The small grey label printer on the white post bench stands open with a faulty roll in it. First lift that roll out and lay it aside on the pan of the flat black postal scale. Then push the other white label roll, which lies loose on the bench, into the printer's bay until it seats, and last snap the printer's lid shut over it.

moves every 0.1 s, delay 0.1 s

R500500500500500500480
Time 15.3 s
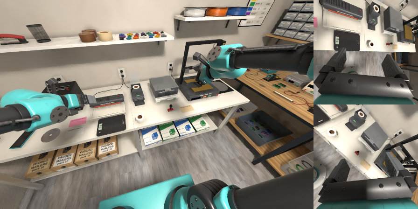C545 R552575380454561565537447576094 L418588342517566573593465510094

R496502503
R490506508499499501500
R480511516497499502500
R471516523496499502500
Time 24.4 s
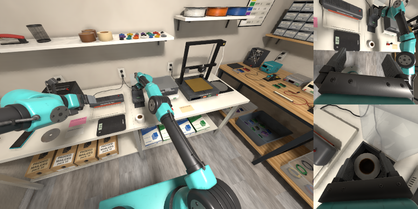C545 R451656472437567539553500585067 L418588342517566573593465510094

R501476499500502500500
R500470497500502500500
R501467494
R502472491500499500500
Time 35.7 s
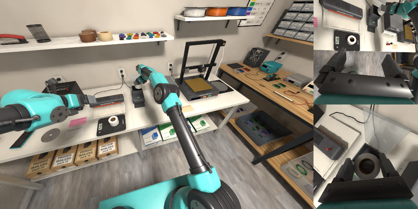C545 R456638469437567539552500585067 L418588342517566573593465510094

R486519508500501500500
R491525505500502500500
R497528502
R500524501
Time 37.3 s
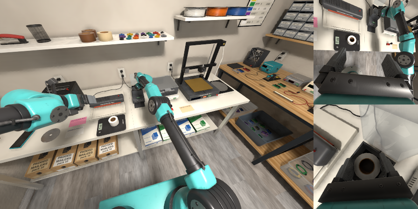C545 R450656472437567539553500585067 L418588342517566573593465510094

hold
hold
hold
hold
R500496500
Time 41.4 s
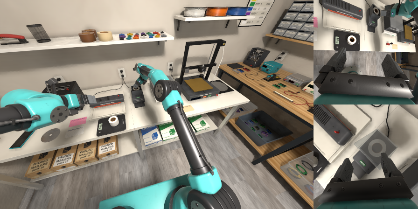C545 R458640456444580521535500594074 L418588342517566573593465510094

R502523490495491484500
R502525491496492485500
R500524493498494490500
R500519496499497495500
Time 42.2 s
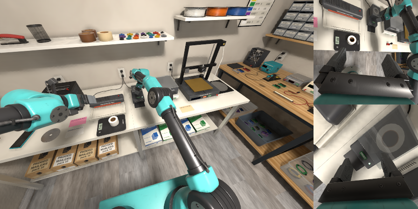C545 R458653452464593509521499598074 L418588342517566573593465510094

R501485499
R503472494499498500500
R505465488500494500500
R508466480500489501500
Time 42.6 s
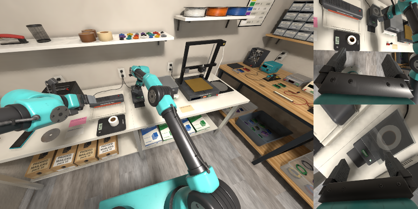C545 R459645450464593507519500598094 L418588342517566573593465510094

R512472472500486501500
R514476469500484500500
R513477470500485500500
R510484478499490500500
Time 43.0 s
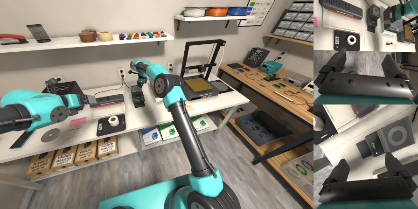C545 R464633438462593500497499600094 L418588342517566573593465510094

R507489486499493500500
R503496493
R501499498
hold
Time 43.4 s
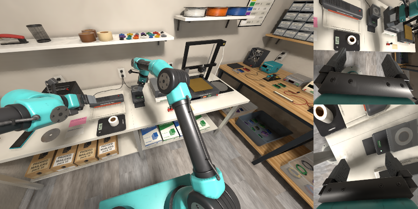C545 R467629433463593496489500599094 L418588342517566573593465510094

hold
R500500500
hold
hold
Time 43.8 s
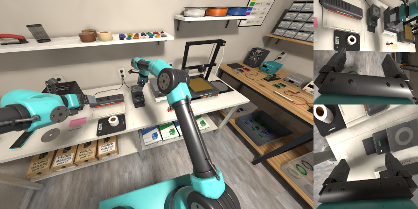C545 R467629433463593496489500599094 L418588342517566573593465510094

hold
hold
hold
hold
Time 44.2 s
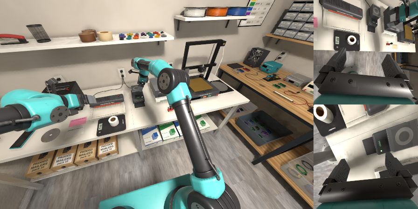C545 R467629433463593496489500599094 L418588342517566573593465510094

done
